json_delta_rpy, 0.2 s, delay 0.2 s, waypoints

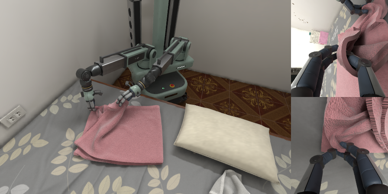R 393 -684 35, 19 -5 -98, 95 -25 19, 0, tips 0 -6 146, 12 8 148, -12 0 146. L 496 -523 126, 32 -91 -25, -31 15 -94, 0, tips 0 10 146, 12 -9 148, -12 -6 148. Camera 1068 -612 775, -63 28 -73, 39 92 1

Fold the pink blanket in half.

{"right": {"position": {"x": -18.4, "y": 5.2, "z": 30.7}, "rotation": {"roll": -2.7, "pitch": -10.0, "yaw": 0.2}, "grip": 0.01, "thumb": {"thumb_x": 0.0, "thumb_y": 12.5, "thumb_z": -6.1}, "index": {"index_x": 0.0, "index_y": -13.6, "index_z": -5.7}, "middle": {"middle_x": 0.0, "middle_y": -7.8, "middle_z": -3.8}}, "left": {"position": {"x": -0.3, "y": 0.1, "z": -0.1}, "rotation": {"roll": -0.6, "pitch": -0.4, "yaw": 0.0}, "thumb": {"thumb_x": 0.0, "thumb_y": -29.5, "thumb_z": -18.1}, "index": {"index_x": 0.0, "index_y": 25.2, "index_z": -13.3}, "middle": {"middle_x": 0.0, "middle_y": 26.2, "middle_z": -14.5}}}
